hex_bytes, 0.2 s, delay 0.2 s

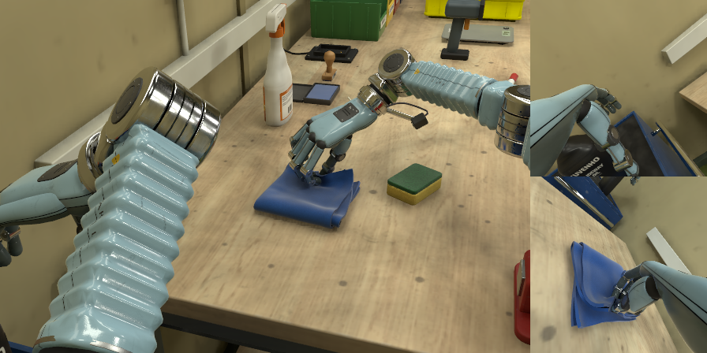R 82 574 985, -9 98 19, -90 0 -43, 1, tips 16 82 124, 25 99 126, 6 99 126, -11 96 122, -28 99 106. L -233 377 489, 0 100 0, 94 0 -34, 108, tips 16 -23 126, 25 -155 127, 6 -155 127, -11 -156 122, -28 -156 103. Camera 605, -2 50 86, 100 4 0

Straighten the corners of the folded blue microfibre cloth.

7FE7DA7F68008007FFBB78007B17F68018538018008358008008318017FA8328027FF8008008008007FF000800800800800800800800800800800800800800800800
